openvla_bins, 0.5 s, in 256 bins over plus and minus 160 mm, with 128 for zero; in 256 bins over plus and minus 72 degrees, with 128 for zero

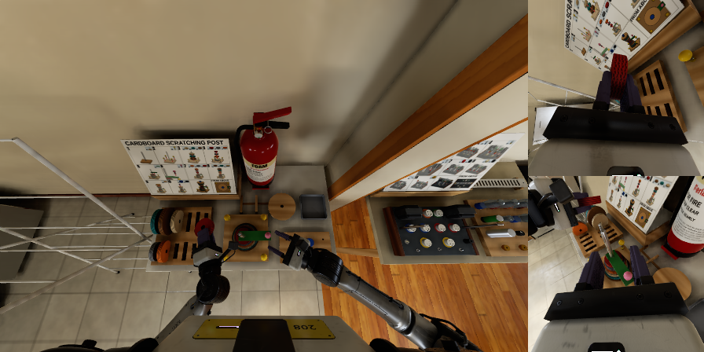R 40 219 591, -85 -30 43, 45 -83 32, 42. L -205 205 618, -35 -69 64, 34 54 77, 18. Base. Head 0 69. Camera 913, 0 -36 -93

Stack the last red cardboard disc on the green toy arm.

128 128 128 128 128 128 114 160 127 112 147 116 154 32 128 128 128 128 128
